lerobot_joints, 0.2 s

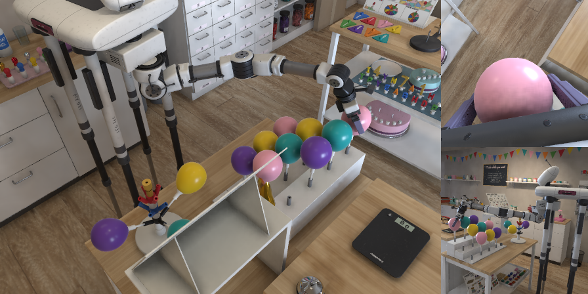R joints -49 98 88 43 101 73 147, 939 369 1064, 38 26 -89, 60 -80 1, 110. Torso joints 687. Base. Camera 1250 -767 2004, -47 54 -70, 78 63 -5
{"j1.pos": -48.6, "j2.pos": 97.5, "j3.pos": 87.6, "j4.pos": 43.3, "j5.pos": 100.5, "j6.pos": 73.4, "j7.pos": 146.9, "grip.pos": 100, "t1.pos": 686.9, "forward.pos": 0.0, "left.pos": 0.0, "turn_left.pos": 0.0}

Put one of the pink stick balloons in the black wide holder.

{"j1.pos": -48.7, "j2.pos": 97.5, "j3.pos": 87.6, "j4.pos": 43.4, "j5.pos": 100.5, "j6.pos": 73.4, "j7.pos": 146.9, "grip.pos": 91, "t1.pos": 686.9, "forward.pos": 0.0, "left.pos": 0.1, "turn_left.pos": 0.0}
